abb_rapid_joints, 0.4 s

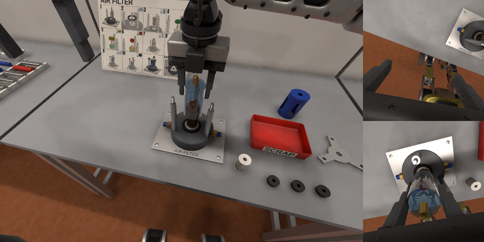R joints 102 15 -89 92 -78 93 -94, 415 0 184, 0 0 -100, -14 -99 0, 51. L joints -16 134 43 114 -44 89 -134, 331 229 314, 0 0 -100, 0 -100 0, 110. Torso joints 405. Base. Head 5 50. Camera 117 7 423, 64 6 -77, 9 -100 0
T_ROB_R: MoveAbsJ [102.2,14.6,-89.1,92.1,-78.1,93.3,-93.8], vmax, fine, tool0;
T_ROB_R: g_MoveTo 50.7;
T_ROB_L: MoveAbsJ [-15.5,133.7,42.8,113.7,-43.8,89.2,-133.9], vmax, fine, tool0;
T_ROB_L: g_MoveTo 110.0;
Set_torso [404.9];
Set_base [0.0,0.0,0.0];
Set_head [4.9,50.0];

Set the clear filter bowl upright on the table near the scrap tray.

T_ROB_R: MoveAbsJ [104.3,14.1,-87.4,90.4,-76.0,95.8,-94.5], vmax, fine, tool0;
T_ROB_R: g_MoveTo 46.7;
Set_head [4.9,49.9];
